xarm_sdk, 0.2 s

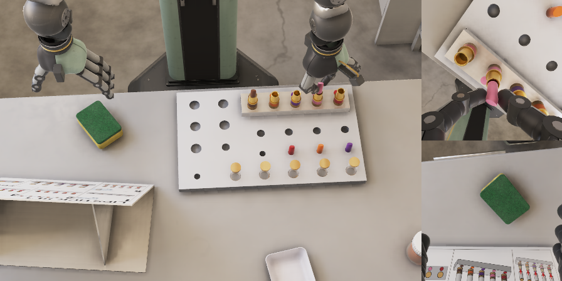R 450 -250 1076, 0 0 -100, 0 100 0, 126, tips 0 -75 145, 23 74 147, 0 74 147, -23 74 147. L 426 262 1008, -4 4 -100, 60 -80 -6, 8, tips 0 14 145, 23 -84 142, 0 -12 146, -23 -84 142. Base. Camera 1197 31 2255, -46 0 -89, 3 100 -2
right.set_servo_cartesian([450.3, -250.4, 1076.4, -180.0, -0.1, -180.0])
right.set_gripper_position(850)
right.move_thumb(0.0, -75.3, 145.1)
right.move_index(23.0, 73.6, 146.7)
right.move_middle(0.0, 73.6, 146.7)
right.move_ring(-23.0, 73.6, 146.7)
left.set_servo_cartesian([425.5, 262.3, 1008.0, -176.8, 0.1, 37.1])
left.set_gripper_position(56)
left.move_thumb(0.0, 14.1, 144.7)
left.move_index(23.0, -83.9, 141.8)
left.move_middle(0.0, -11.8, 146.1)
left.move_ring(-23.0, -84.1, 141.8)
base.move(0.0, 0.0, 0.0)

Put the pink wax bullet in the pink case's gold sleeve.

right.set_servo_cartesian([450.1, -250.4, 1076.5, -180.0, 0.0, -179.9])
left.set_servo_cartesian([425.8, 263.0, 1003.3, -176.8, 0.1, 37.2])
left.set_gripper_position(0)
left.move_thumb(0.0, 9.6, 143.1)
left.move_index(23.0, -84.0, 141.8)
left.move_middle(0.0, -5.5, 143.9)
left.move_ring(-23.0, -84.2, 142.4)
